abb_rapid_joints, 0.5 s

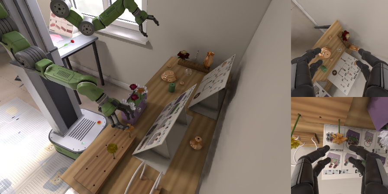R joints 1 -6 38 54 19 -48 -83, 663 -167 915, 71 3 -71, -4 100 0, 48, tips 19 -32 147, 18 32 147, -18 32 147, -18 -32 147. L joints 34 -13 48 90 146 98 -27, 510 538 1095, 53 41 -74, 58 46 67, 95, tips 18 56 147, 18 -55 147, -18 -55 147, -18 55 147. Torso joints 843. Base. Camera 909 -557 1535, -26 66 -70, 92 38 2
T_ROB_R: MoveAbsJ [1.3,-6.1,38.2,54.4,18.6,-48.3,-83.4], vmax, fine, tool0;
T_ROB_R: g_MoveTo 48.1;
T_ROB_R: Set_thumb [18.7,-32.1,146.8];
T_ROB_R: Set_index [18.4,32.1,146.8];
T_ROB_R: Set_middle [-18.4,32.3,146.6];
T_ROB_R: Set_ring [-18.4,-32.2,146.5];
T_ROB_L: MoveAbsJ [34.0,-13.4,47.7,90.4,146.4,98.1,-26.9], vmax, fine, tool0;
T_ROB_L: g_MoveTo 94.9;
T_ROB_L: Set_thumb [18.4,55.7,146.7];
T_ROB_L: Set_index [18.4,-55.2,146.8];
T_ROB_L: Set_middle [-18.4,-55.0,146.8];
T_ROB_L: Set_ring [-18.4,55.5,147.0];
Set_torso [843.2];
Set_base [0.0,0.0,0.0];

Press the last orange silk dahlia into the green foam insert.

T_ROB_R: MoveAbsJ [0.4,0.4,32.3,48.1,15.3,-41.4,-83.4], vmax, fine, tool0;
T_ROB_R: Set_index [18.4,32.1,146.7];
T_ROB_R: Set_middle [-18.4,32.4,146.5];
T_ROB_R: Set_ring [-18.4,-32.3,146.5];
T_ROB_L: MoveAbsJ [34.0,-13.5,47.7,90.5,146.5,98.1,-26.9], vmax, fine, tool0;
T_ROB_L: g_MoveTo 95.5;
T_ROB_L: Set_thumb [18.4,56.2,146.6];
T_ROB_L: Set_index [18.4,-55.7,146.7];
T_ROB_L: Set_middle [-18.4,-55.3,146.8];
T_ROB_L: Set_ring [-18.4,55.8,146.9];
Set_base [0.0,-0.1,0.0];
